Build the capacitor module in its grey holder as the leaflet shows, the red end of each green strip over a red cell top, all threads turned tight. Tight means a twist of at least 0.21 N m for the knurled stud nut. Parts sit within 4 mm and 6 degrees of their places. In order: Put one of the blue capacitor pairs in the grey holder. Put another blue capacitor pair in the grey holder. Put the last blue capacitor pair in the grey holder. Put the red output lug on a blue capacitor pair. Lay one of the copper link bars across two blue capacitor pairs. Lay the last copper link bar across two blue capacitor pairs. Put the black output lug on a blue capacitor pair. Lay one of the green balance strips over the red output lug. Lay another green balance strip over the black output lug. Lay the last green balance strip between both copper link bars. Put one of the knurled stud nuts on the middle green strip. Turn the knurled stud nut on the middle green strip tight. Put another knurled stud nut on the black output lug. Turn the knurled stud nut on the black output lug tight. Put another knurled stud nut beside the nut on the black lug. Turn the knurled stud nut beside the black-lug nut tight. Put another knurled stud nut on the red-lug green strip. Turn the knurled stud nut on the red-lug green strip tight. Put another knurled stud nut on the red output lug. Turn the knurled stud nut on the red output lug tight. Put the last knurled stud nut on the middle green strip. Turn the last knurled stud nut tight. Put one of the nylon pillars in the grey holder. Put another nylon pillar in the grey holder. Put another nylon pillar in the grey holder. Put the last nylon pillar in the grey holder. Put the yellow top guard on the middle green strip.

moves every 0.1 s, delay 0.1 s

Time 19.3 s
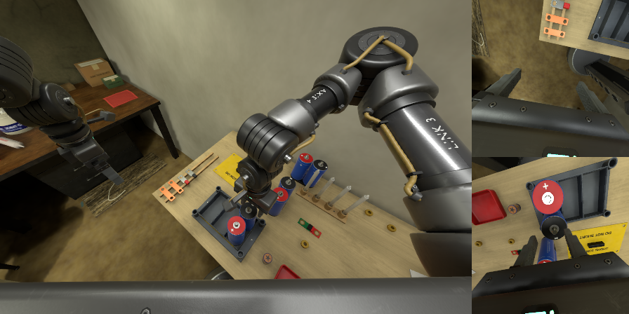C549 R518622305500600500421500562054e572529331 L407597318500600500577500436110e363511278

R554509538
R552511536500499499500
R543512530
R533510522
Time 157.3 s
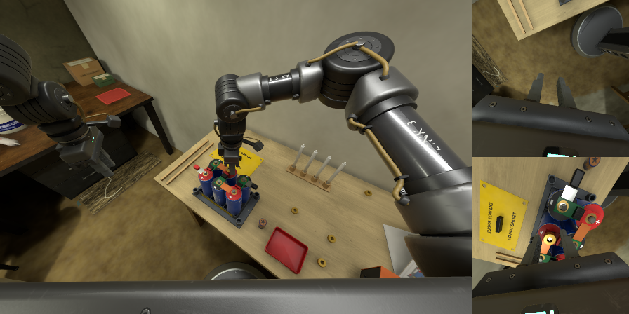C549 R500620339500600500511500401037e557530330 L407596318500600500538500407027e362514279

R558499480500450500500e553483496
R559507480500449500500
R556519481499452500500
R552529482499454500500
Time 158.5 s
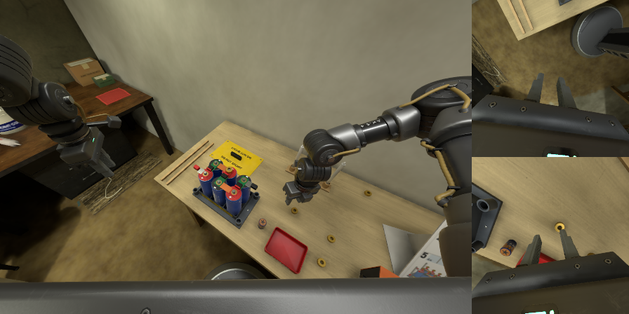C549 R560652319500600500594501534037e611549322 L406596317500600500538500407027e361514279

R513510495500488500500
R504504498500495500500
R500501500
hold
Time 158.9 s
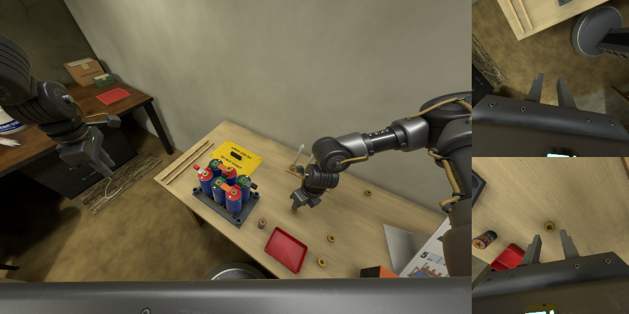C549 R564655318500600500590500545037e615552321 L407596318500600500538500407027e362514279

hold
hold
hold
hold
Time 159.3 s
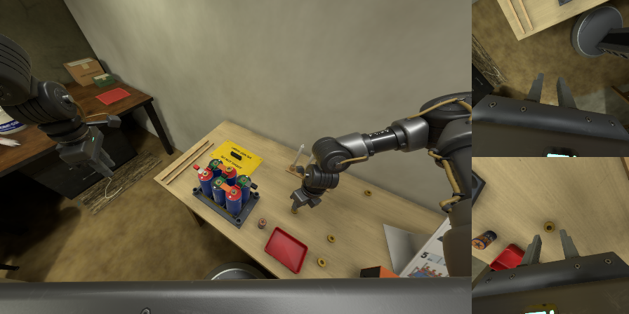C549 R564655318499600500590500544037e614552321 L406596318500600500538500407027e361514279

R499501500
R499509500
R498519500500500499500
R498525500500501499500e496524502
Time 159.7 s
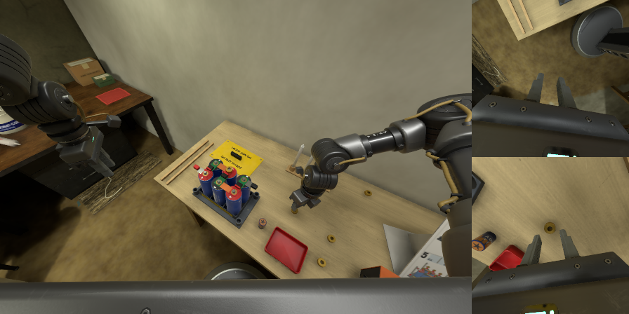C549 R563659318500600500590500544037e613555321 L407596318500600500538500407027e362514279

R499525500e500528498
R500519499e503523496
R501511499
R500504500
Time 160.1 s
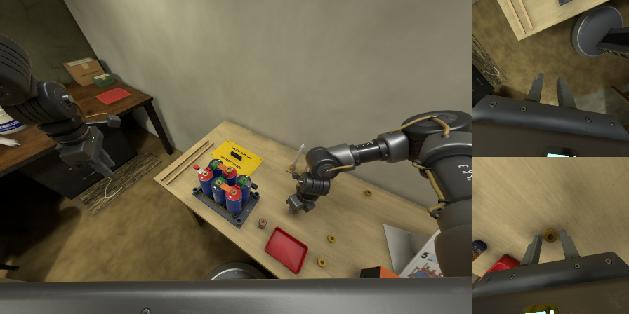C549 R563667318501600500590500544037e613563320 L406596318500600500538500407027e362514279

R500501500
hold
hold
hold
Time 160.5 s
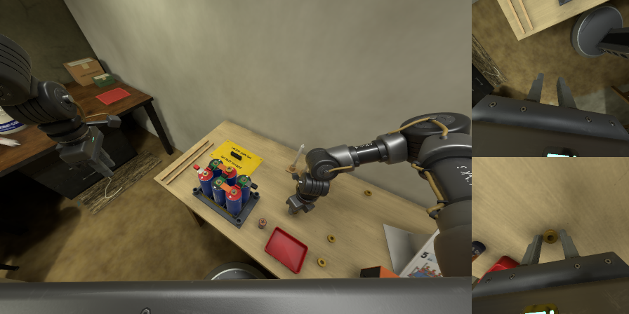C549 R563667318500600500590500544037e613564320 L406596318500600500538500407027e362514279

R500500500500500500463
hold
hold
hold
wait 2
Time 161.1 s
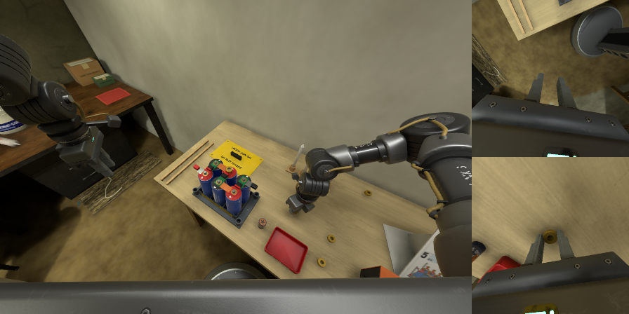C549 R563667318501600500590500544027e613564320 L407596318500600500538500407027e362514279

R497493500500497500500
R492482502500490500500
R482468505500479500500
R472457507500467500500
R464450509500459500500
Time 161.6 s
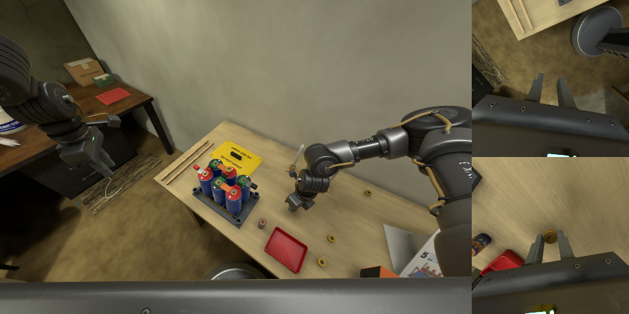C549 R558659319500600500580500560027e608555324 L406596318500600500538500407027e361514279

R461449509500455500500e463455515
R460450510500455500500
R461449510500455500500
R461450510499454500500
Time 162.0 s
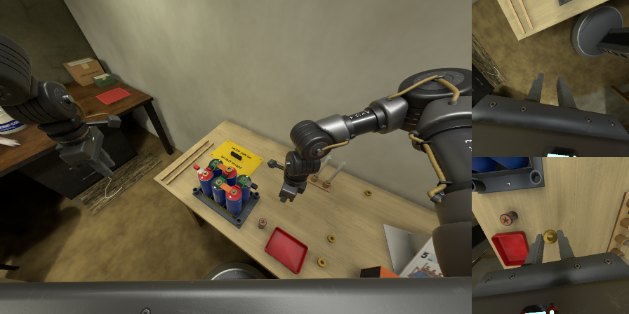C549 R543638323500600501530499595027e594538328 L407596318500600500538500407027e362514279

R460452510499452500500
R458459510500450500500
R456470511500449500500e460473500
R456485511500449500500e457483501
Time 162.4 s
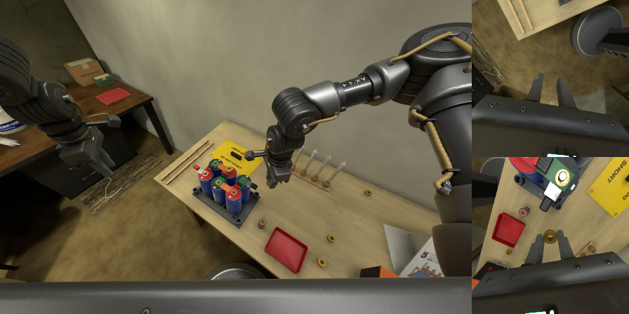C549 R526620327500600500464500593027e579524328 L406596318500600500538500407027e362514279

R456498511500449500500e455492502
R463507509500456501500
R472510507500467501500
R484509505500479501500
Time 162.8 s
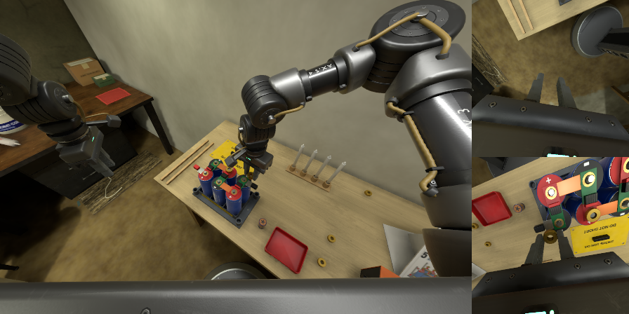C549 R510619330500600500415500552027e564523329 L407596318500600500538500407027e362514279

R493506502
hold
hold
hold
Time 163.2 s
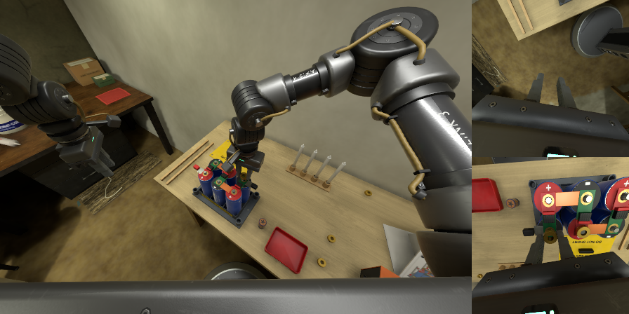C549 R507622331500600500409500541027e562524329 L406596318500600500538500407027e362514279

hold
hold
R500501499
R500502498
R500503499
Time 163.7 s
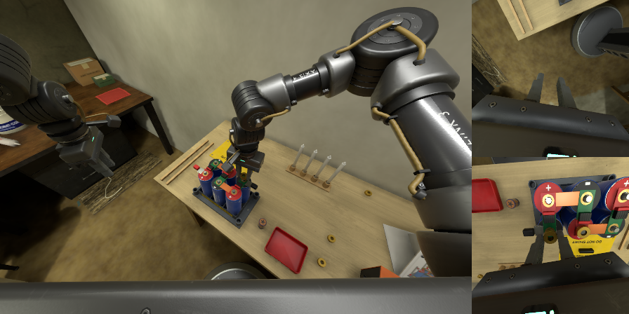C549 R507622331500600500409500541027e562524329 L407596318500600500538500407027e362514279

R500503500
R500504500
R500504499
R501503499
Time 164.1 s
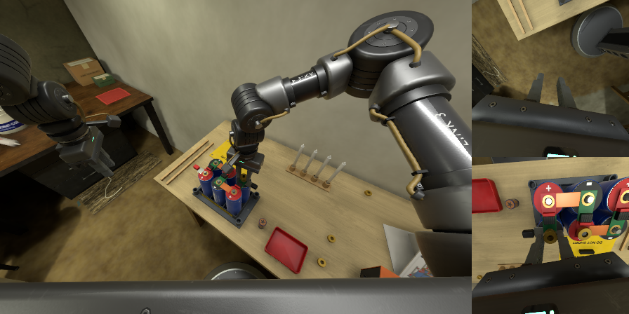C549 R507623331500600500409500541027e561526330 L407596318500600500538500407027e362514279

R501503500
R500504500
hold
R500500500
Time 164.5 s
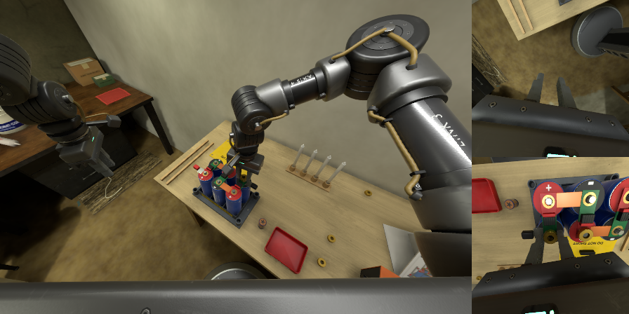C549 R507624331500600500409500541027e561526330 L406596318500600500538500407027e362514279

hold
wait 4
R500500500500524499500
R500500500500549499500
R501500500500563500500
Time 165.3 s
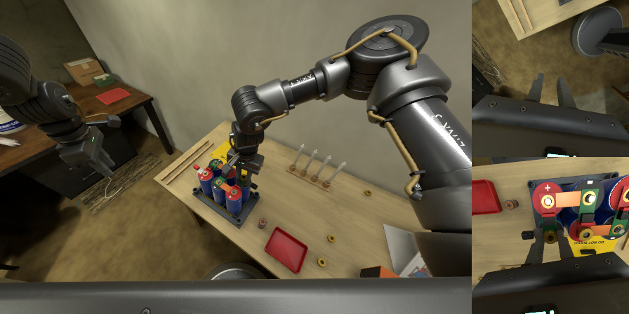C549 R507624331500600500419500559027e561528330 L407596318500600500538500407027e362514279

R501500500500564500500
R501500500500563500500
R501500500500564500500e500500500
R501500499500564500500e499496499
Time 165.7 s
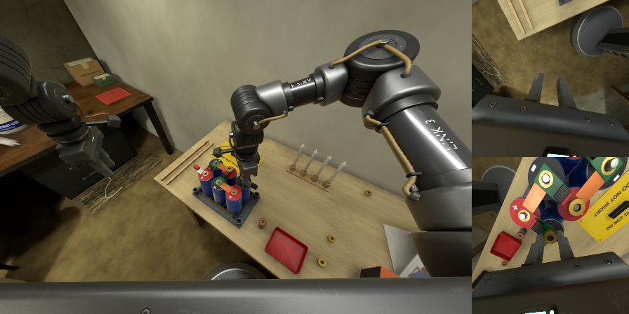C549 R507624331500600500494500600027e563531331 L407596318500600500538500407027e362514279

R501500499500564499500
R501500499500564499500e499500500
R501500499500564500500e498497499
R501500499500564500500
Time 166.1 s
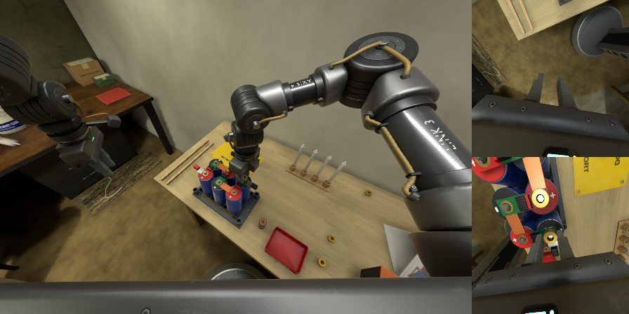C549 R507624331500600500574500568027e563531331 L407596317500600500538500407027e362514278

R500500498500565500500e497497499
R500500498500564500500
R500500498500564500500e498502500
R500500498500564500500e499500500
